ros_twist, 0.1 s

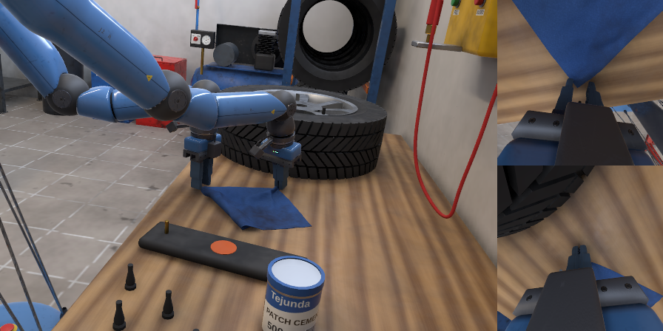R 723 -174 16, 21 7 -97, 31 -95 0, 3. L 527 -84 20, 0 -1 -100, -93 -37 0, 28. Camera -23 -949 454, 59 73 -35, 79 -60 9

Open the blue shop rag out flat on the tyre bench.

right_twist: {linear: {x: 0.000, y: 0.001, z: 0.000}, angular: {x: 0.00, y: 0.00, z: 0.00}}
right_gripper: {position: 0.004}
left_twist: {linear: {x: 0.026, y: -0.048, z: -0.013}, angular: {x: 0.00, y: 0.00, z: 0.00}}
left_gripper: {position: 0.028}
